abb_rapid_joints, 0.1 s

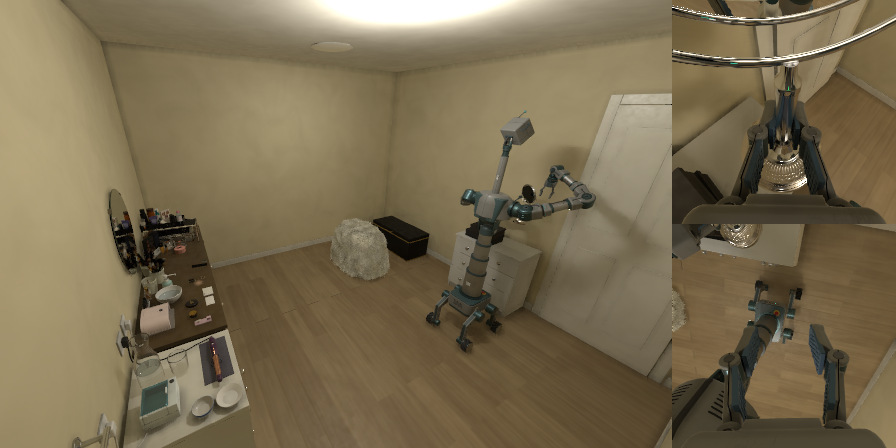R joints 122 49 -77 110 -60 105 -121, 374 -185 567, 13 14 -98, 20 -97 -12, 52. L joints 61 38 -64 119 -138 51 -147, 526 -10 341, 59 -65 -47, -74 -67 0, 13. Torso joints 430. Base. Camera -2128 -1133 1170, 47 79 -39, 86 -51 2
T_ROB_R: MoveAbsJ [122.2,49.2,-76.8,110.5,-59.6,104.7,-121.0], vmax, fine, tool0;
T_ROB_R: g_MoveTo 51.6;
T_ROB_L: MoveAbsJ [61.0,37.6,-64.5,119.4,-137.8,51.1,-147.3], vmax, fine, tool0;
T_ROB_L: g_MoveTo 12.9;
Set_torso [430.2];
Set_base [0.0,0.0,0.0];

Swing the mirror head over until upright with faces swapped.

T_ROB_R: MoveAbsJ [119.6,46.9,-75.0,106.4,-64.1,99.5,-129.8], vmax, fine, tool0;
T_ROB_R: g_MoveTo 38.5;
T_ROB_L: MoveAbsJ [61.0,37.7,-64.4,119.7,-137.8,51.3,-147.2], vmax, fine, tool0;
T_ROB_L: g_MoveTo 0.4;
Set_base [0.1,-0.2,0.0];
